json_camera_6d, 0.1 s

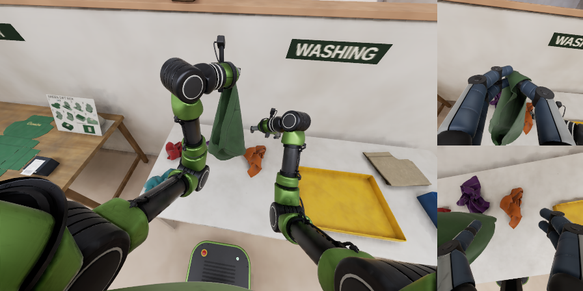R 229 -62 757, 13 15 98, 97 18 -15, 98, tips 0 -59 145, 12 57 147, -12 57 147. L 25 -254 498, 13 -55 82, 99 11 -9, 0, tips 0 6 146, 12 -4 147, -12 -3 147. Base. Head 8 52. Camera 960, 0 -61 -79
{"right": {"position": [0.229, -0.062, 0.757], "rotation": [0.199, -0.972, 0.124, 0.971, 0.179, -0.155], "gripper": 0.098, "thumb": [0.000, -0.059, 0.145], "index": [0.012, 0.057, 0.147], "middle": [-0.012, 0.057, 0.147]}, "left": {"position": [0.025, -0.254, 0.498], "rotation": [0.043, -0.827, -0.561, 0.990, 0.111, -0.087], "gripper": 0.000, "thumb": [0.000, 0.006, 0.146], "index": [0.012, -0.004, 0.147], "middle": [-0.012, -0.003, 0.147]}, "base": [0.000, 0.000, 0.000], "head": [0.140, 0.907]}

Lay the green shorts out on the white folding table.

{"right": {"position": [0.238, -0.041, 0.801], "rotation": [0.184, -0.968, 0.168, 0.977, 0.162, -0.136], "gripper": 0.107, "thumb": [0.000, -0.064, 0.145], "index": [0.012, 0.063, 0.147], "middle": [-0.012, 0.063, 0.147]}, "left": {"position": [0.024, -0.254, 0.498], "rotation": [0.036, -0.792, -0.610, 0.990, 0.112, -0.087], "gripper": 0.000, "thumb": [0.000, -0.026, 0.124], "index": [0.012, 0.022, 0.132], "middle": [-0.012, 0.023, 0.131]}, "base": [0.000, 0.000, 0.000], "head": [0.140, 0.907]}
